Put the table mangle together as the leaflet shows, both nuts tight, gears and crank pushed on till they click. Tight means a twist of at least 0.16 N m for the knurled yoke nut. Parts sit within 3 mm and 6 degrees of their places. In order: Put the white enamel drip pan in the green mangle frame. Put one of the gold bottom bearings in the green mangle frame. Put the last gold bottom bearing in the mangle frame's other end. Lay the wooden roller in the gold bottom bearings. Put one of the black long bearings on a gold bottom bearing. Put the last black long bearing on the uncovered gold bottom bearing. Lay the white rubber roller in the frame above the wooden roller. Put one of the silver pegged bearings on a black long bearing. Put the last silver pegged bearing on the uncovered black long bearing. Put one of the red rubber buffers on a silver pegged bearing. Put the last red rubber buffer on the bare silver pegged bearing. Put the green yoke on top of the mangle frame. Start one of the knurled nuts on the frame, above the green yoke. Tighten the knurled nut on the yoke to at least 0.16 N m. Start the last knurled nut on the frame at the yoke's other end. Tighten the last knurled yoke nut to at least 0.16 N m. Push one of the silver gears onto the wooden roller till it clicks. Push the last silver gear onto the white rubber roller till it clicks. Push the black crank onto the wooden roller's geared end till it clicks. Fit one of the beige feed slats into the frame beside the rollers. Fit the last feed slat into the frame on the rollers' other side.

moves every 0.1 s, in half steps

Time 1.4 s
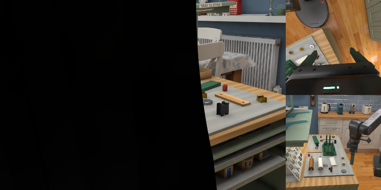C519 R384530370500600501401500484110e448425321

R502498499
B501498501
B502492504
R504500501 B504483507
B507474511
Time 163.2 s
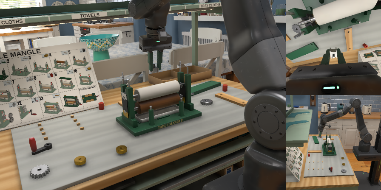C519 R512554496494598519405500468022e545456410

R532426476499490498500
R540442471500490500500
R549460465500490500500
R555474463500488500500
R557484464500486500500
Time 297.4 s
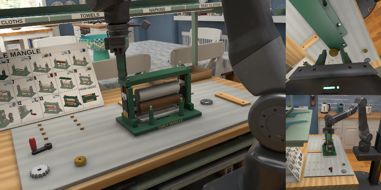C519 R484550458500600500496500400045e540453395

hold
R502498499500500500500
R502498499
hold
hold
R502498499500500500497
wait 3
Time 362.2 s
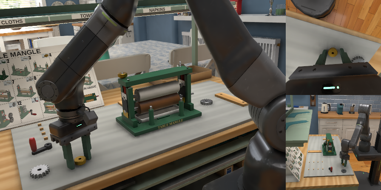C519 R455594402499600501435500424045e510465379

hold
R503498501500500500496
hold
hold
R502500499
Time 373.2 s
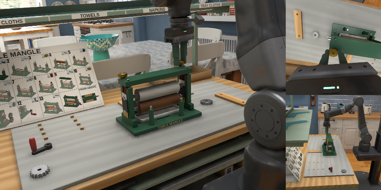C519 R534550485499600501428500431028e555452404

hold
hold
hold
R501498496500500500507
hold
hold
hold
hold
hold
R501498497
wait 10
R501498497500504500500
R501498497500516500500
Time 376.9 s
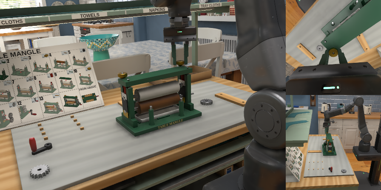C519 R534550485500600501401500510029e555452404

R501498497500530500500
R501498497500526500500
R501498497500514500500
hold
hold
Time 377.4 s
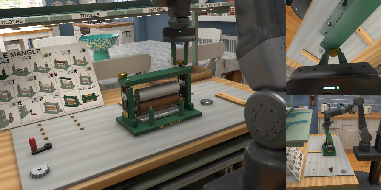C519 R534550485500600501404500528029e555452404

R501498497500512500500
R501498497500538500500
R501498497500558500500
R501498497500566500500
R501498497500568500500
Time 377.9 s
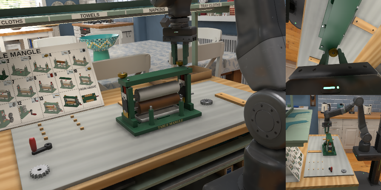C519 R534550485501600501421500561029e555452404

R501498497500568500500
R501498497500568500500
R501498497500568500500
R501498497500568500500
R501498497500568500500
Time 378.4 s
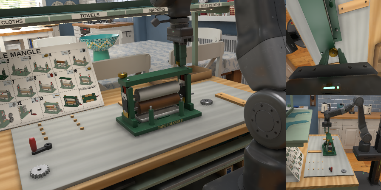C519 R534550485501600500472500596029e555452404

R501498497500570500500
R501498497500570500500
R501498497500568500500
R501498497500568500500
R501498497500568500500
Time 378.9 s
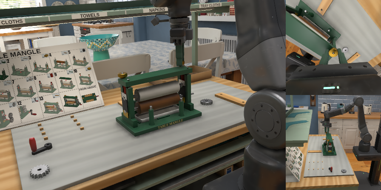C519 R534550485501600499536500593029e555452404

R501498497500558500500
R501498497500532500500
hold
hold
R501498497500500500516
hold
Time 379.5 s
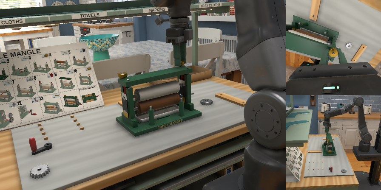C519 R534550485501600499559500580029e555452404

hold
hold
hold
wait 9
R499500498500490500500
R500500500500466500500
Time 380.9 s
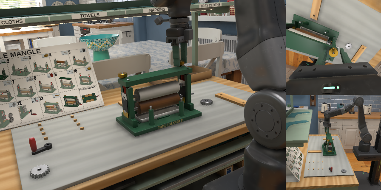C519 R534550485501600499554500584045e555452404

R500498500500446500500
R501498497500440500500
R501498497500438500500
R501498497500438500500
R499498498500438500500
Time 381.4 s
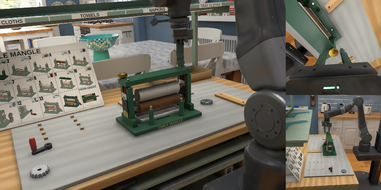C519 R534550485501600500500500600045e555452404

R499500498501438502500
R500500500501438502500
R502498499500438500500
R501498497500438500500
R501498497500438500500
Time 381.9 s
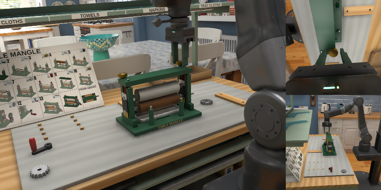C519 R534550485501600500445500584045e555452404

R501498497500440500500
R499500498500440500500
R499500498500438500500
R501498497500438500500
R501498497500438500500
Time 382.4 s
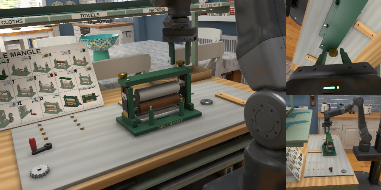C519 R534550485500600501408500540045e555452404

R501498497500438500500
R500500500500438500500
R502500499500438500500
R502500499500438500500
R501498497500438500500
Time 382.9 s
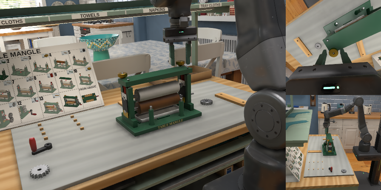C519 R534550485500600501401500483045e555452404

R499498498500438500500
R499498498500438500500
R499498498500440500500
R501498497502440499500
R501498497502438499500
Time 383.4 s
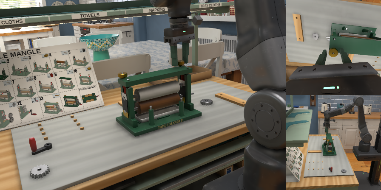C519 R534550485500600501427501432045e555452404

R501500497500448500500
R500500500500472500500
hold
hold
R501498497500500500500
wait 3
R501498497500500500497
hold
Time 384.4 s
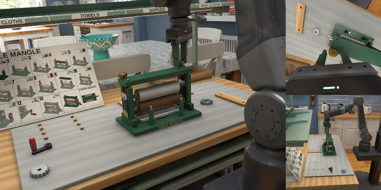C519 R534550485500600501441501419045e555452404

hold
R502500499500500500497
hold
R499500498501500502497
R499498498
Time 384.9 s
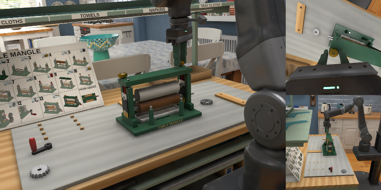C519 R534550485499600501441500419036e555452404

R501498497500500500497
hold
R499500498500500500497
hold
R501498497500500500497
hold
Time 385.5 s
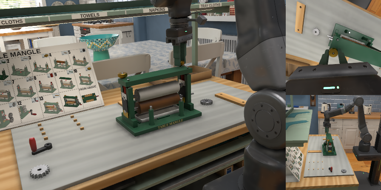C519 R534550485499600501441500419029e555452404

R501498497500500500497
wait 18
R501498497500512500500
R501498497500544500500
R501498497500570500500
R501498497500578500500
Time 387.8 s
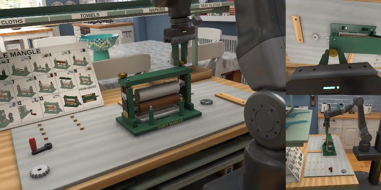C519 R534550485500600501416500446029e555452404

R501498497500580500500
R501498497500580500500
R501498497500580500500
R501498497500580500500
R501498497500580500500
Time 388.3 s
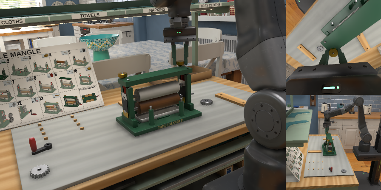C519 R534550485500600501401500517029e555452404

R501498497500580500500
R501498497500580500500
R501498497500580500500
R501498497500580500500
R501498497500580500500
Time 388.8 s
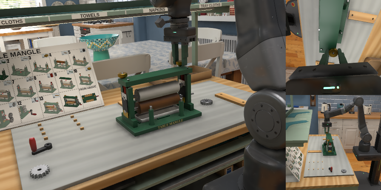C519 R534550485501600500440500580029e555452404

R501498497500580500500
R501498497500580500500
R501498497500580500500
R501498497500580500500
R501498497500580500500
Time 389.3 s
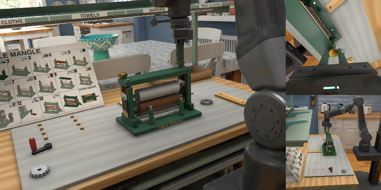C519 R534550485501600500510500600029e555452404

R501498497500580500500
R501498497500580500500
R501498497500566500500
R501498497500536500500
hold
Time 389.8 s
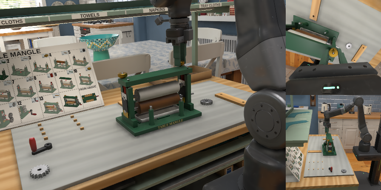C519 R534550485501600499559500581029e555452404

hold
R501498497500500500516
hold
hold
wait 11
R499500498500490500500
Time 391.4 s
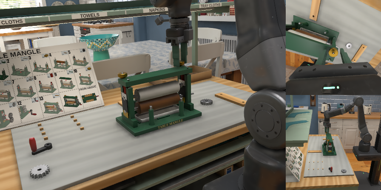C519 R534550485501600499559500581045e555452404

R499500498500466500500
R500498500500446500500
R502498499500440500500
R501498497500438500500
R501498497500438500500
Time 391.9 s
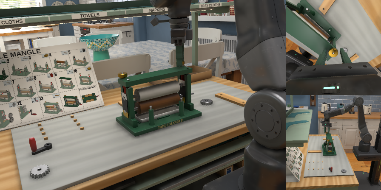C519 R534550485501600499518500598045e555452404

R501498497500438500500
R501500497500438500500
R499500498501438502500
R499498498501438502500
R502498499500438500500
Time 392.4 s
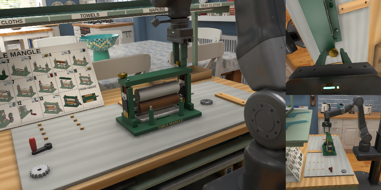C519 R534550485501600500461500592045e555452404

R502498499500438500500
R501500497500440500500
R501498497500440500500
R499498498500438500500
R499498498500438500500
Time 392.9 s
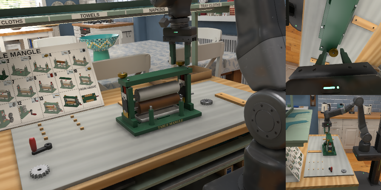C519 R534550485501600500417500555045e555452404

R501500497500438500500
R501500497500438500500
R502498499500438500500
R500498500500438500500
R500498500500438500500
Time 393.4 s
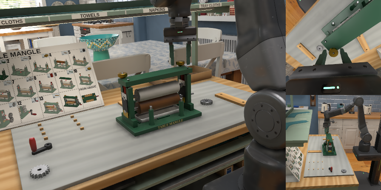C519 R534550485500600501400500500045e555452404

R499500498500438500500
R501500497500438500500
R501498497500438500500
R501498497502440499500
R501498497502440499500
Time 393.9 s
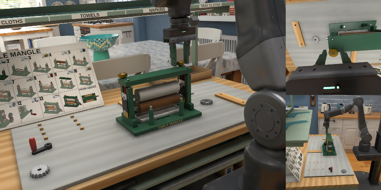C519 R534550485500600501416500446045e555452404

R501498497500438500500
R500498500500448500500
R500500500500472500500
hold
hold
